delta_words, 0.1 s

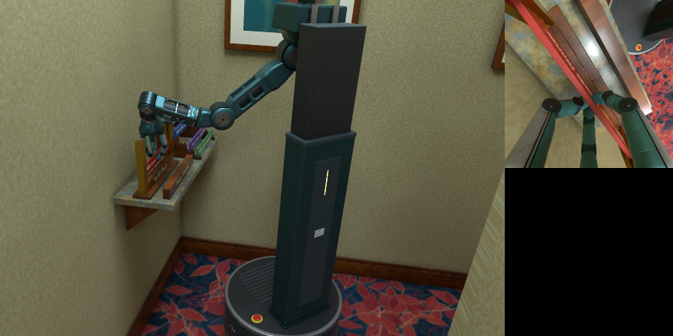R -351 644 1467, 8 100 1, 33 -1 -95, 2, tips 0 -6 149, 13 8 153, -5 3 151. Base. Camera 1529, 2 42 91, 100 -5 0

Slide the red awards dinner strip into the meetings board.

R down 22 open 14t500514491i470483478m524486480 B500500500
